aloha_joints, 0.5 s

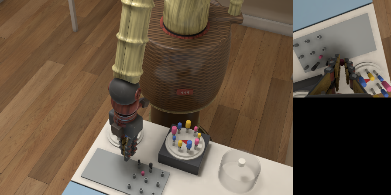R joints 26 20 42 97 0 21 14, 469 -212 64, 1 0 -100, -64 -77 0, 10. Torso joints 282. Camera 1174 -181 1058, -69 3 -73, 3 100 1
[0.451, 0.341, 0.734, 1.695, 0.003, 0.358, 0.243, 0.08, 0.282]

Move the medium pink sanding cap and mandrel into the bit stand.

[0.293, 0.322, 0.710, 1.692, 0.002, 0.410, 0.402, 0.00, 0.282]
